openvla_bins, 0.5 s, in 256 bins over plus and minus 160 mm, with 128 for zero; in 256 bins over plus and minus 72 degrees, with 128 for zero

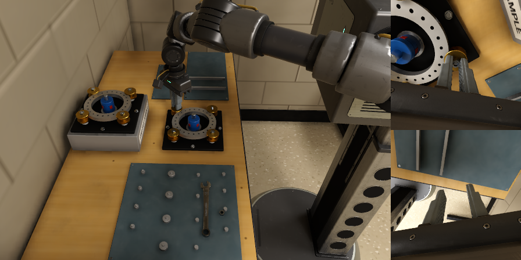R 97 -354 1215, 0 74 68, -41 -62 67, 36. L -66 -89 1080, 0 73 68, -66 -51 55, 12. Base. Camera 727, 0 -73 -68

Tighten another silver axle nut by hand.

128 128 128 128 128 128 82 128 128 129 128 114 115 63 128 128 128
